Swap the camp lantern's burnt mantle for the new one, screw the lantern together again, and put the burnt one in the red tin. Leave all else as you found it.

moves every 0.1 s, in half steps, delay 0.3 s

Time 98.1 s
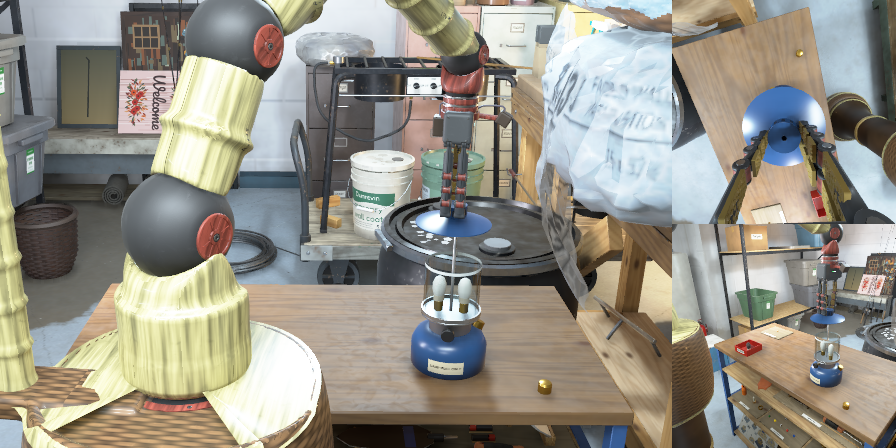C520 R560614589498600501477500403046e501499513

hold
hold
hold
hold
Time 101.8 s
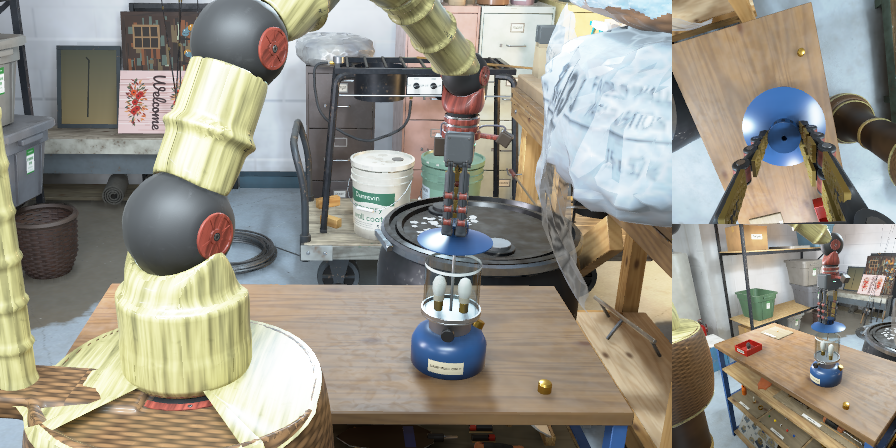C520 R561623590499600501477500403046e503502515

R498544496
R498534496
R498522496
R498508496
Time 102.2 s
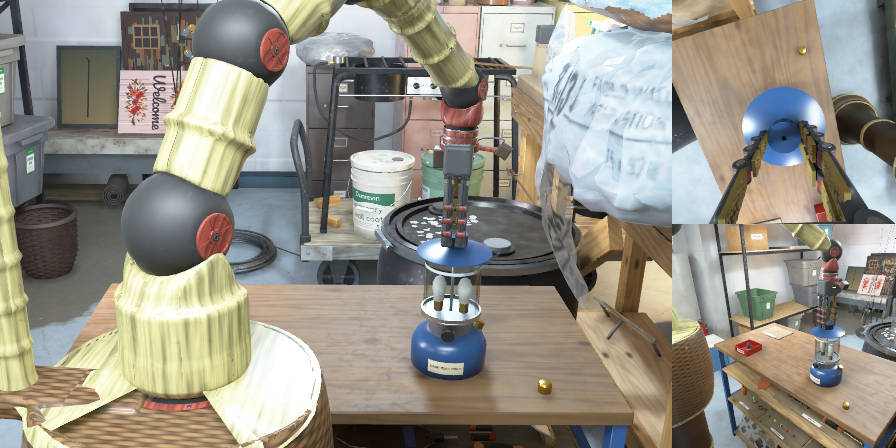C520 R561630590499600501478501403046e504505517

hold
hold
R498504496500500500517
hold
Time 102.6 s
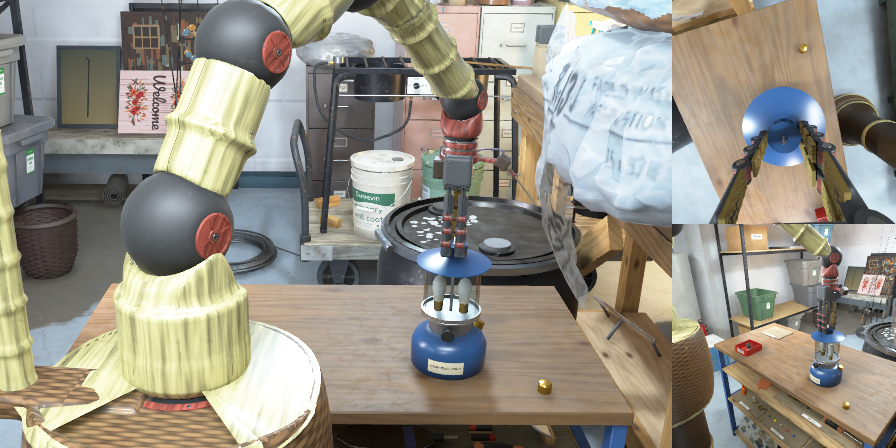C520 R561634589499600501477500403046e505507518

hold
hold
hold
hold
R496482496
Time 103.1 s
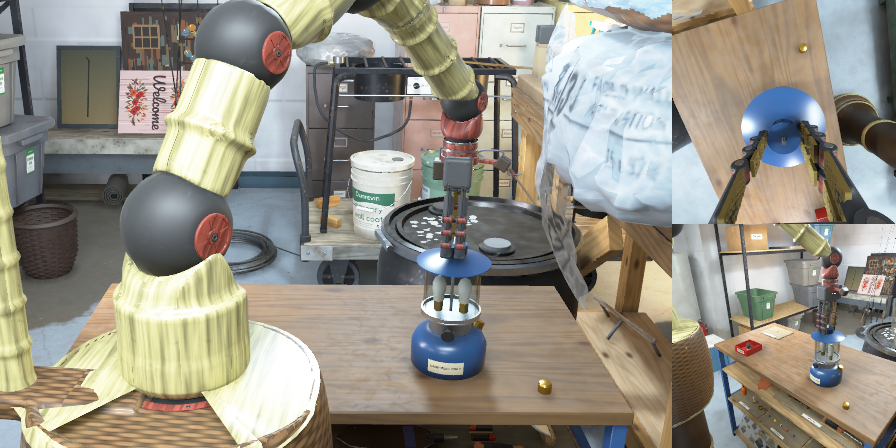C520 R561635589499600500477500403052e506508519

R498464498
R504440496500498500485
R511422491500496500500
R533430480500494500500
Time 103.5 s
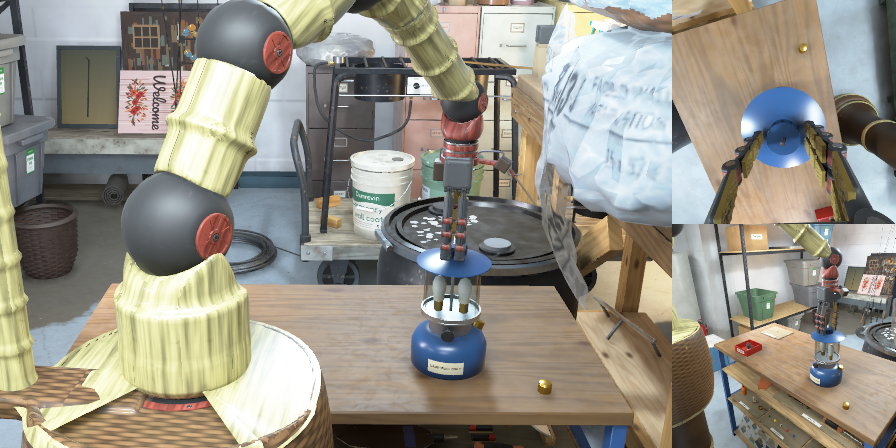C520 R561634589499600501477500403064e505507518

R559464462500492500500
R577512450500490502500
R580548448500488500500
R571568453500488498500
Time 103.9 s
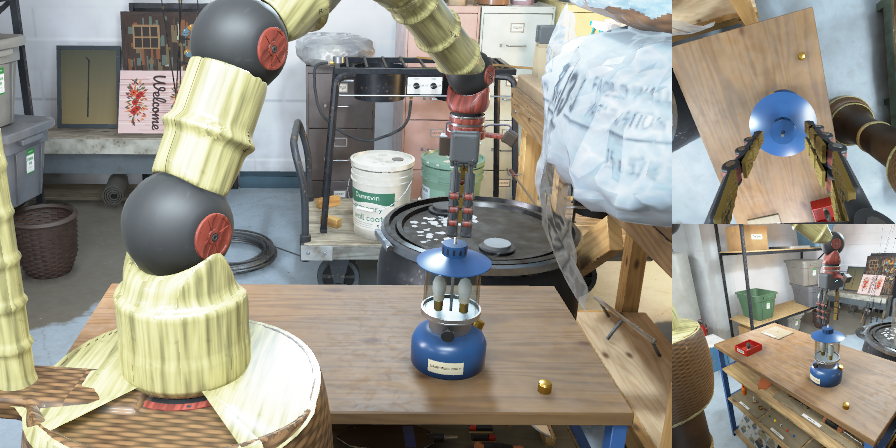C520 R564621588499600501480501402063e504502514

R561578455500488498500
R555580456500488498500
R549584454500488498500
R545586457500488498500
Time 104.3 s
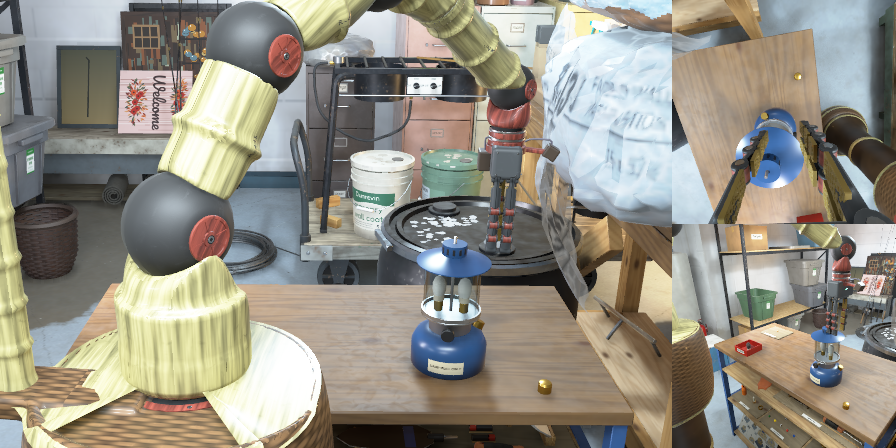C520 R579627579498600501487500401049e514508512

R541592463500488498500
R538598469502488498500
R538602473502488498500
R534600477500490498500
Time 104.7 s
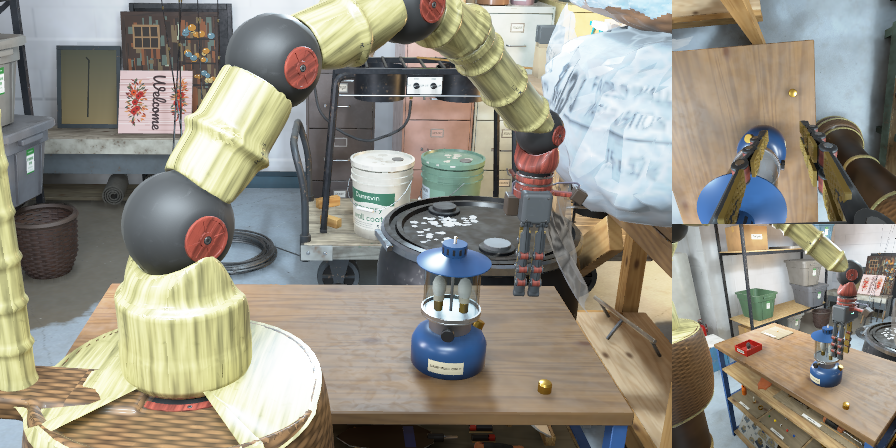C520 R592647569498600500497500400049e524518512

R529600480500490498500
R517586485502490498500
R505562492502492498500
R502532496
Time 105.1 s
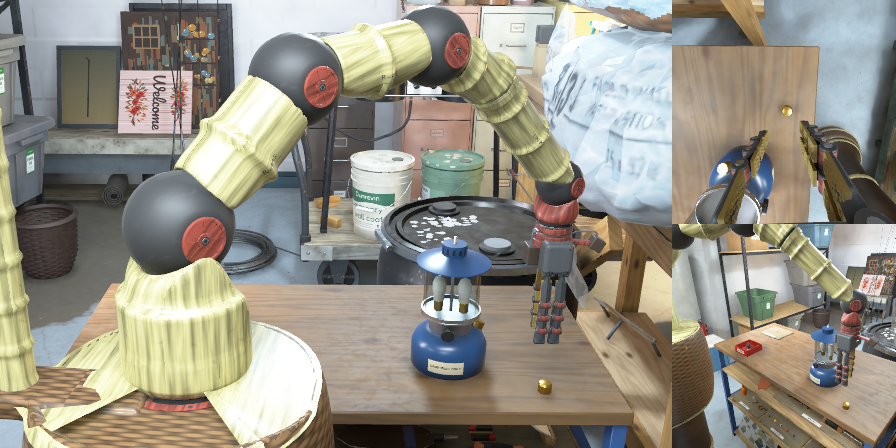C520 R601668564497600500505500400049e533534513

R496512498
hold
R498496498
hold
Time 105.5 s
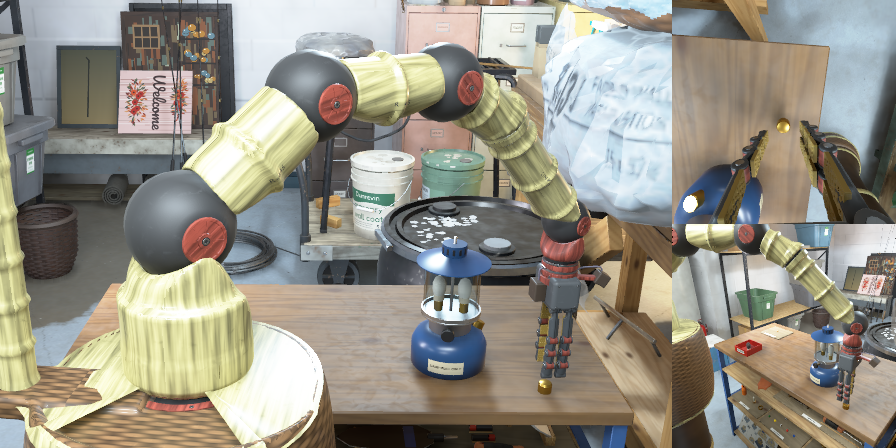C520 R604682562498600500510500401049e538544514

hold
R500510498
R502524500
R502538500
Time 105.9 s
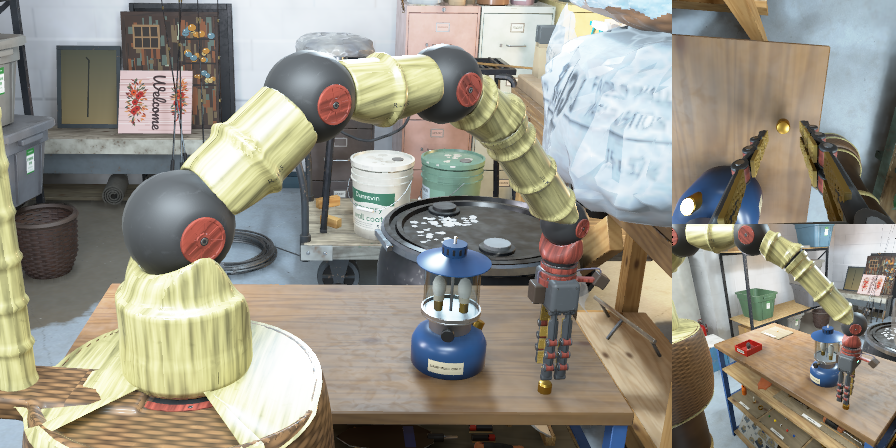C520 R603683562498600500510501401049e538545514

R502540502
R498534498
R498520498
R498506498
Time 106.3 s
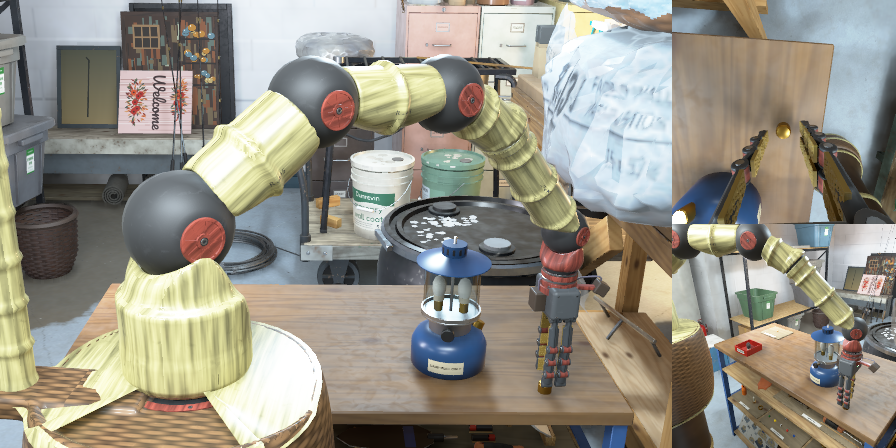C520 R604687563498600500510501401049e539549515

hold
hold
R498496498500500500467
hold
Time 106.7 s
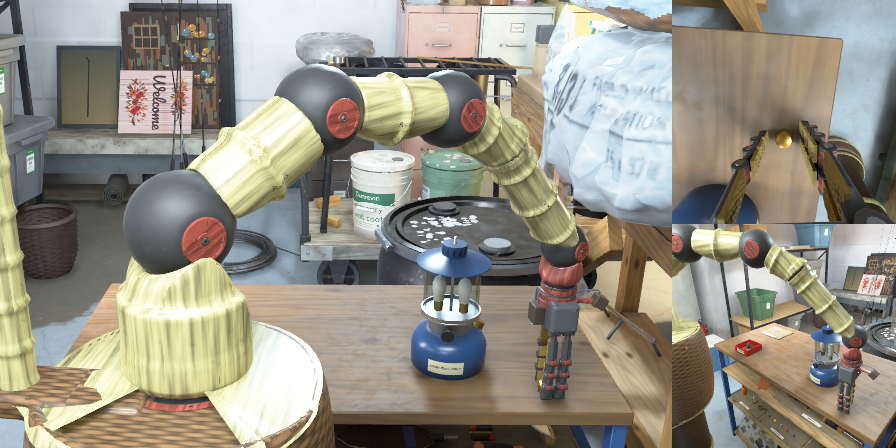C520 R605694563498600500510501401049e540554515

hold
hold
hold
hold
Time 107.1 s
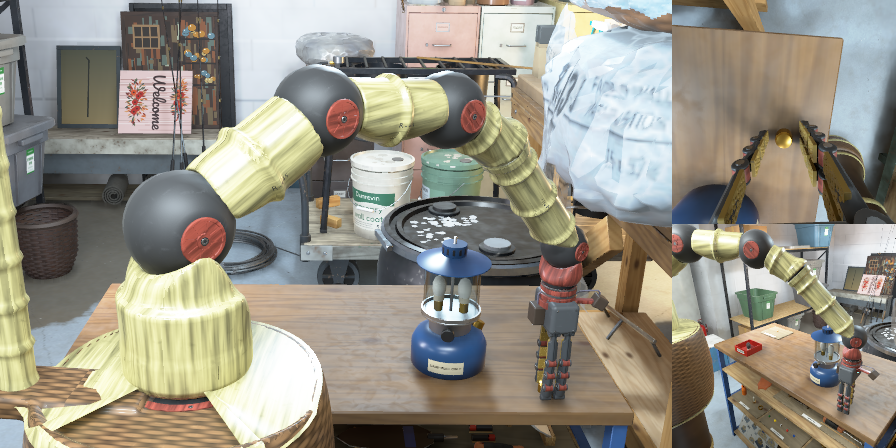C520 R605694563498600500510500401046e540554515

hold
hold
hold
hold
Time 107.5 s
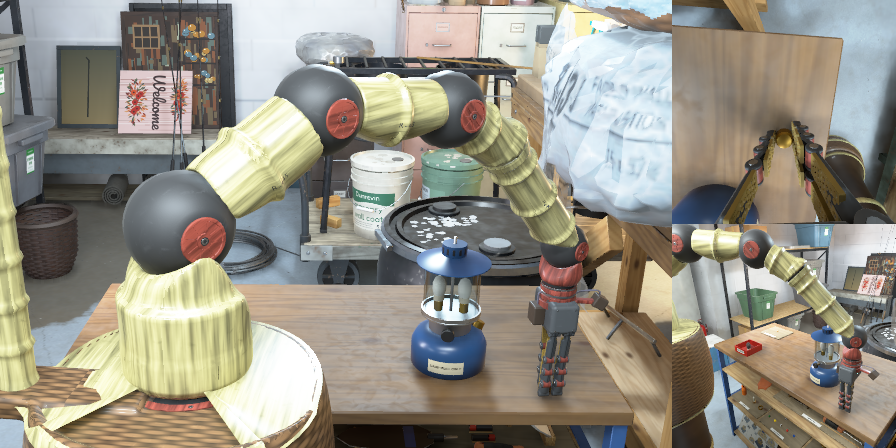C520 R605694563498600500510501401024e540554515

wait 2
R496476500500498498500
R494454500500496498500
R490426505500492500500
R480412505500488502500
